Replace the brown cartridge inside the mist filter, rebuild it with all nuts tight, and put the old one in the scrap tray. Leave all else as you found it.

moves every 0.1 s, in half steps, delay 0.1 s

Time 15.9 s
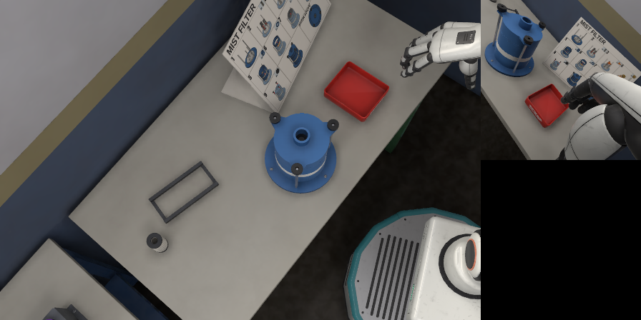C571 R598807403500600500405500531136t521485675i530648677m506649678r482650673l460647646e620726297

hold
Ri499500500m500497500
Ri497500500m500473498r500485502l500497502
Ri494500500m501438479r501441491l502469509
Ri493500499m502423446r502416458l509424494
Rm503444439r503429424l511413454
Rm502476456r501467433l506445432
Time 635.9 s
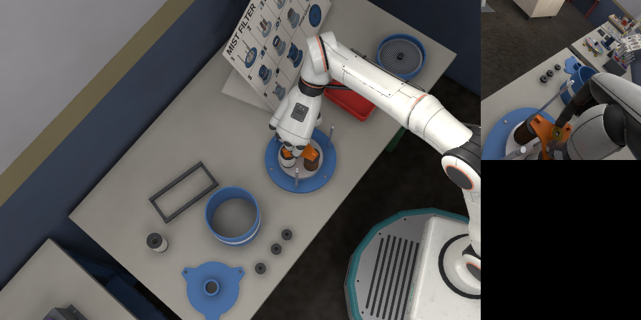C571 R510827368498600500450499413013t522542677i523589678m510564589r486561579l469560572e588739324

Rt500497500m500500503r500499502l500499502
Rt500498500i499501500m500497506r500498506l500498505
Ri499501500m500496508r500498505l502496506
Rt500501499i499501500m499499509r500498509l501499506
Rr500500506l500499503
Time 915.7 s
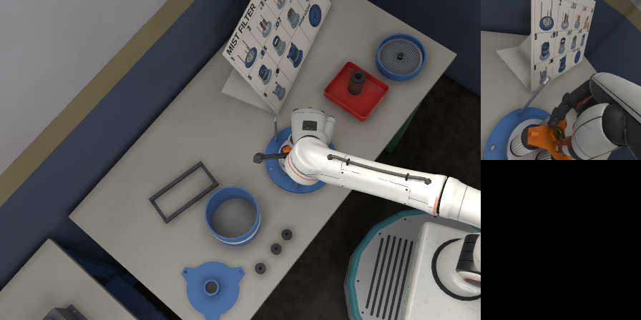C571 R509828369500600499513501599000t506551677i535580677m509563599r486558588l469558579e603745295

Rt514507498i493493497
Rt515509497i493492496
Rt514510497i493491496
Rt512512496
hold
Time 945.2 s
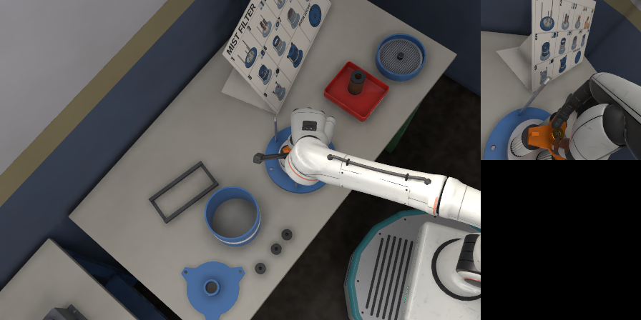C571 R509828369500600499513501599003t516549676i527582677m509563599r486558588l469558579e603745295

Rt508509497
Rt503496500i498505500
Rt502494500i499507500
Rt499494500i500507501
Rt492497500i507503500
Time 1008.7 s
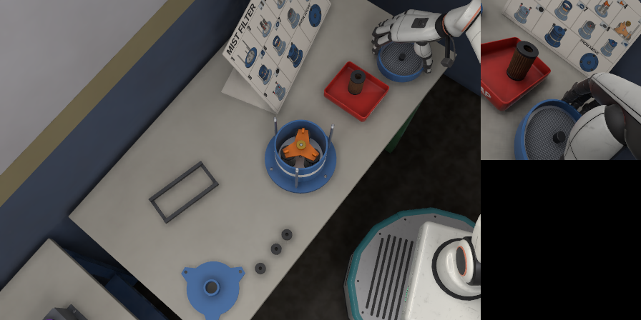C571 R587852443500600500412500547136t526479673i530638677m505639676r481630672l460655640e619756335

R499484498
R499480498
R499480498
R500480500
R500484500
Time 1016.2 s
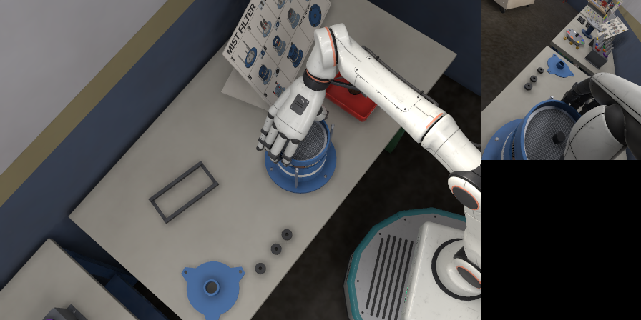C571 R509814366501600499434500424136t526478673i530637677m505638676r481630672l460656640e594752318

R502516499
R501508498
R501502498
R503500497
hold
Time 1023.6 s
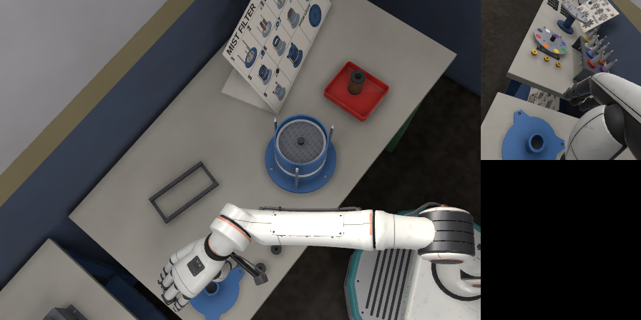C571 R446830277501600501415501447136t519472671i531661672m506661676r481658670l460657639e573756292

R500548500
R502530501
R504518501
R503506503
hold
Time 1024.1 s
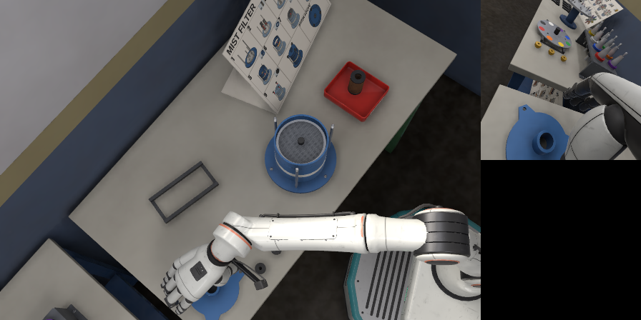C571 R446840276500600500415500447136t519472671i531661672m506661676r481658670l460657639e572756292

hold
hold
R502498501
hold
hold
R501498502
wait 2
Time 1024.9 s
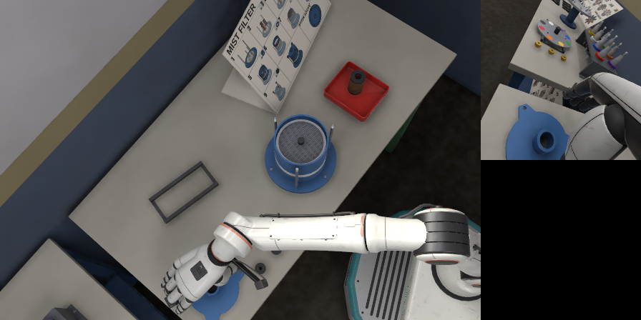C571 R446840277500600500415500447136t519472671i531661672m506661676r481658670l460657639e572757292

R504498501
hold
Rt500501500i501498501r500498500
Rt501505502i501494503m501496501r500470503l500490506
Rt502509503i502490504m502492501r502425486l504447514
Rt502510504i502490504m503489501r504406444l509409489
Rr504436427l510414444
Rr502475446l505456437
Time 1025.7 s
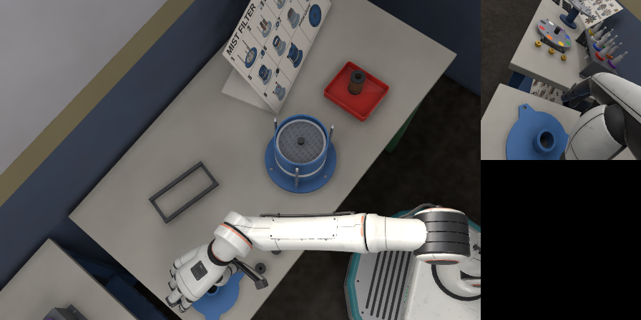C571 R446840277500600500415500447136t521482674i533650676m508652677r484566636l467579644e572756292

Rr501497480l501493457
Rr500500497l501500489
Rr501500497l501500497
Rr500501495l501500497
Rr500501495l500501496
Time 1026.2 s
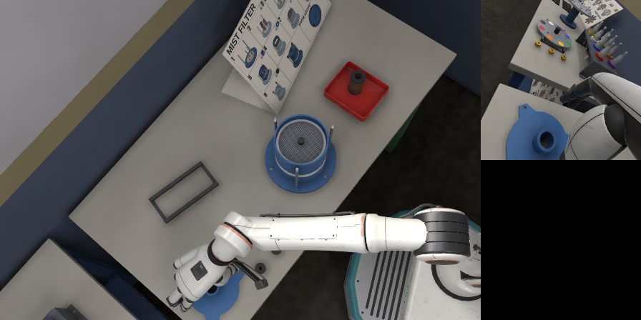C571 R446840277500600500415500447136t521484675i534649677m509650677r486557599l470555588e572756292

Rr500500497
Rr500500498
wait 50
R501500502t500509501i500493501m500496500
R501506502t500514501i500488501m500490500
R503512503t500516501i500486500m500487500
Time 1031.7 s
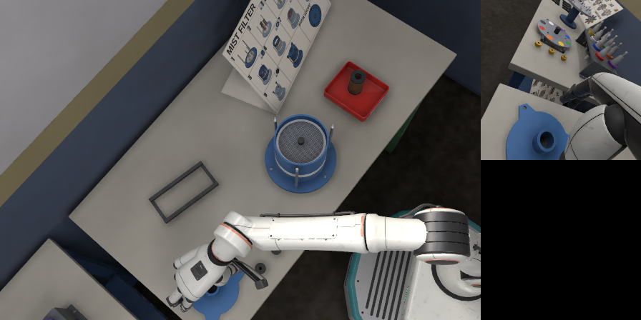C571 R445841277500600500415500447136t521489676i534644678m509648677r486557594l470556584e572757292

R504518501t500514500i500488500m500487500
R502524501t500514500i500488500m500487500
R502526501t500514500i500486500m500487500
R503526503t500515500i500487500m500487500
R503526503498500499500t500513500i500488500m500488500
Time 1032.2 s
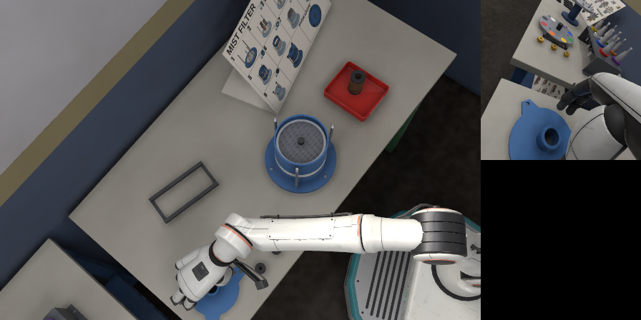C571 R446847277500600500415500447090t521513676i534622678m509626677r486557594l470556584e570758292

R503524503i500494500m500488500
R501520502t500501500i500495500m500489500
R501512502t500501500i500496500m500496500
R501508502t500498500i500499500m500501500
Rt500506500i500497500m500499500r500500498l500500499
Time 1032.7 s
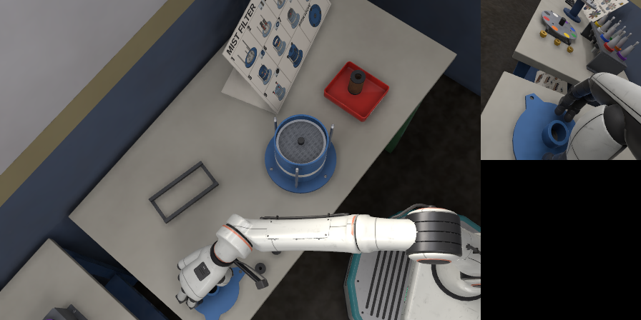C571 R446853277500600500415500447068t521522676i533611678m509611677r486557594l470556584e569759293

Rt500501500i500498500r500500499l500500501
Rt500506500i500496500m500497500r500500499l500500499
Rt500499500i500499500r500500501l500500501
Rt500501500i500498500m500498500
Rt500503500i500495500m500496500
hold
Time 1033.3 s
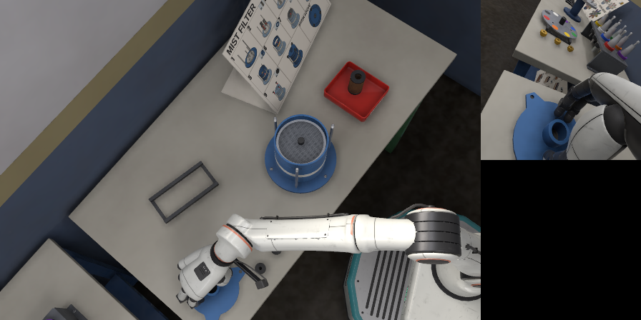C571 R446853278500600500415500447062t522525676i533608678m508609677r486557594l469556585e569759293

Rt500504500i500495500m500496500
Rt500503500i500495500m500496500
Rt500503500m500496500
Rt500503500i500495500m500496500
Rt500504500i500495500m501496500
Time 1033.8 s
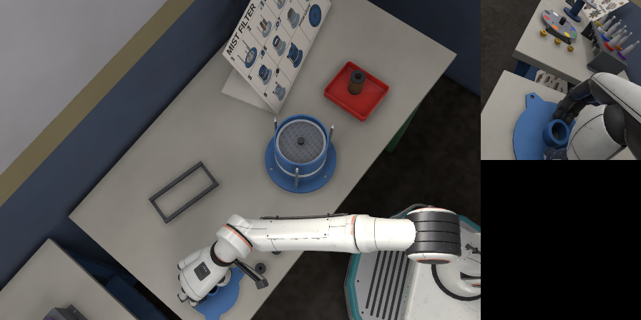C571 R446853278500600500415500447049t522531676i533600678m508602677r486557594l469556585e569759293

Rm501496500
Rt499504500i500495500m500496500
R504498501t499504500i501500500m500496500
Rt500504500i500501500m500496501
Rt500499500m500496501
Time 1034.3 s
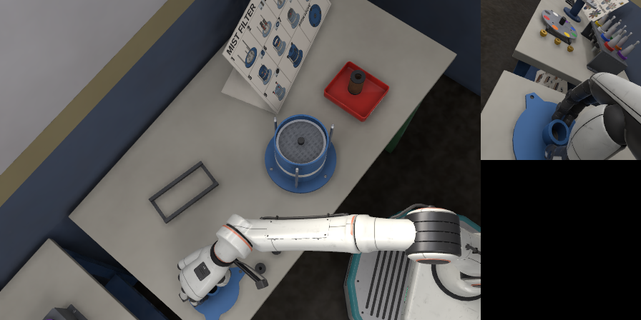C571 R446853277500600500415500447039t521536677i534596678m509596677r486557594l469556585e569759293

R502498501t500501500i499499500m500501500
R502498499t501509498i499494499m500497498r500500498l501500498
Rt502519496i499490498m499492497r500500496l501501496
Rt502526493i499487497m499489496r500500496
R502496501r500500496l501501496
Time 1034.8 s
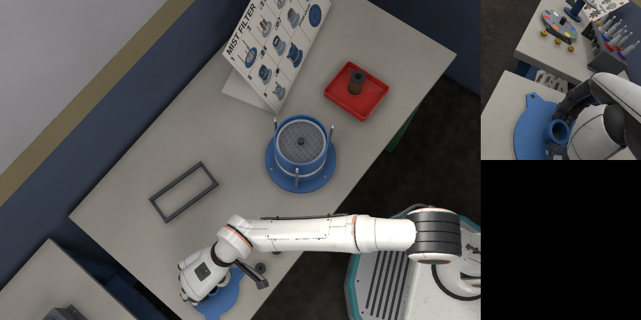C571 R446853277500600500415500447035t521538676i534595678m509594677r486557590l470556581e569759293

Ri498487496m500489496r500500496l501501497
Rr500500496l501501497
Rr500501496l500501497
Rr500501496l500500497
Rr500501496l500501497
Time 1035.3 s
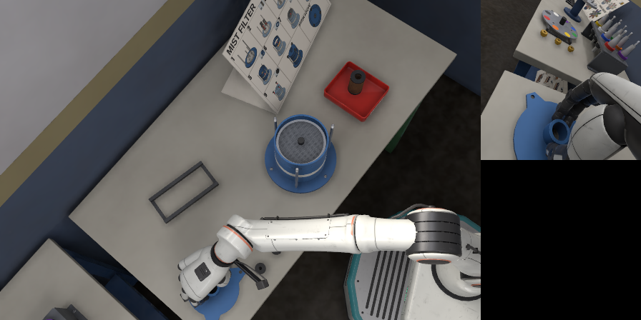C571 R446854277500600500415500447035t521538676i533595678m509594677r486558585l470558577e569759293

hold
R501494502i499487497r499501497l500501497
hold
hold
Rr500502499l500501499
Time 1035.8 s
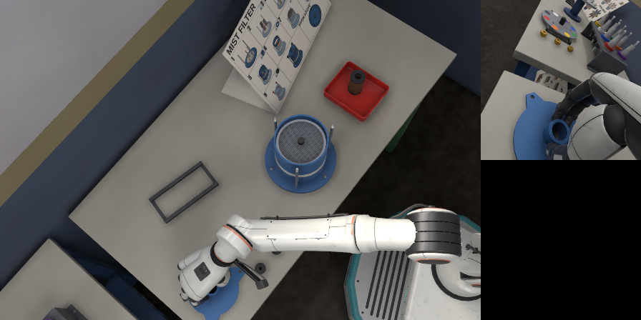C571 R446853277500600500415500447035t521538676i534595678m509594677r486560580l469560572e569759293

hold
hold
Rt503525493r499502499
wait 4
R504488501
R504482501
R502478501
R502480501
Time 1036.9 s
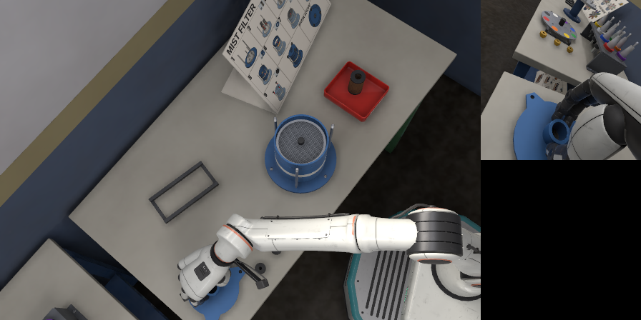C571 R446851277500600500415500447035t521538676i534595678m509594677r485561579l469560572e569758293

R502480501
R504480501
hold
hold
R501496502
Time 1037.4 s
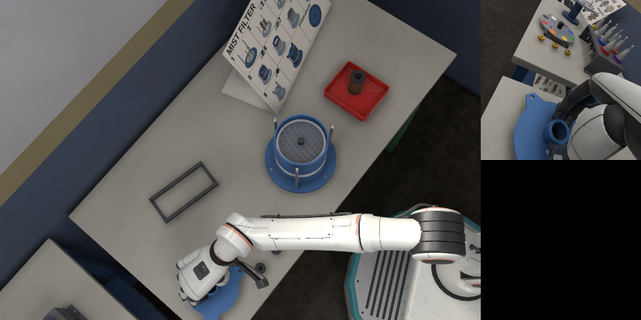C571 R446848277500600500415500447035t521538676i534595678m509594677r485561579l469560572e570758293

hold
hold
R502492501
R502486501
R502476501
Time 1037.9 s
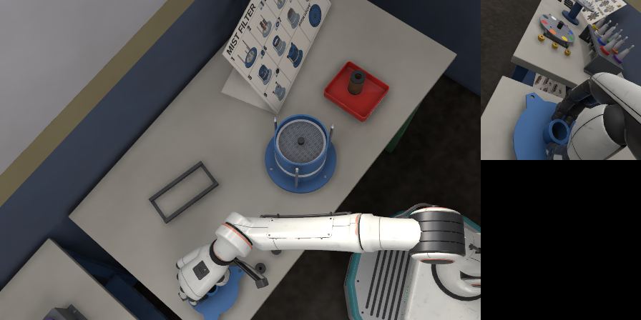C571 R446847277500600500415500447035t521538676i534595678m509594677r485561579l469560572e570757293

R503464503
R503452503
R503444503
R505432504
R510424509
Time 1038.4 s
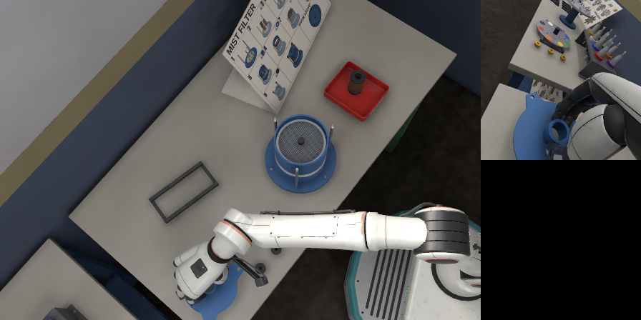C571 R446836278500600500415500447035t521538676i534595678m509594677r485561579l469560572e573756293

R516424517500502500500
R521430527
R527438537501502498500
R531448543501504498500i498486496m500490497
R538454549500504500500
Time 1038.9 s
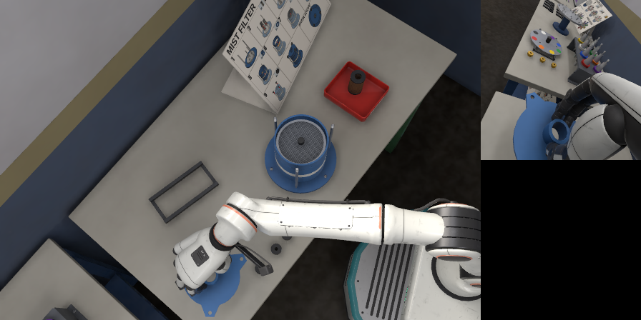C571 R451818285500600500414500449035t521538676i534595678m509594677r485561579l469560572e580752294

R541454552500504500500
R539452551
R538454549501502498500
R540456549501504498500
R541458552501504498500
